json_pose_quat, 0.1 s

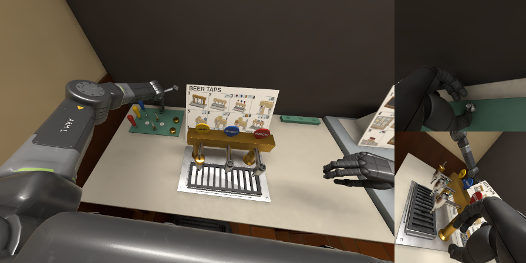R 252 -387 221, 14 38 -91, 31 86 40, 26, tips 15 26 124, 24 67 126, 7 68 126, -10 40 66, -21 39 60. L 683 305 49, 1 0 -100, -89 -46 -1, 26, tips 15 -27 124, 24 -68 126, 6 -67 125, -10 -40 66, -22 -39 60. Base. Head 7 52. Camera 76 7 624, 60 7 -80, 12 -99 0
{"right": {"position": [0.252, -0.387, 0.221], "rotation": [0.035, 0.171, 0.963, 0.204], "gripper": 0.026, "thumb": [0.015, 0.026, 0.124], "index": [0.024, 0.067, 0.126], "middle": [0.007, 0.068, 0.126], "ring": [-0.010, 0.040, 0.066], "little": [-0.021, 0.039, 0.060]}, "left": {"position": [0.683, 0.305, 0.049], "rotation": [0.002, -0.853, 0.521, -0.002], "gripper": 0.026, "thumb": [0.015, -0.027, 0.124], "index": [0.024, -0.068, 0.126], "middle": [0.006, -0.067, 0.125], "ring": [-0.010, -0.040, 0.066], "little": [-0.022, -0.039, 0.060]}, "base": [0.000, 0.000, 0.000], "head": [0.119, 0.902]}

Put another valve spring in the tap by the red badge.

{"right": {"thumb": [0.015, 0.025, 0.124], "index": [0.024, 0.066, 0.126]}, "left": {"position": [0.684, 0.306, 0.046], "thumb": [0.015, -0.026, 0.124], "index": [0.024, -0.067, 0.125]}, "head": [0.116, 0.902]}
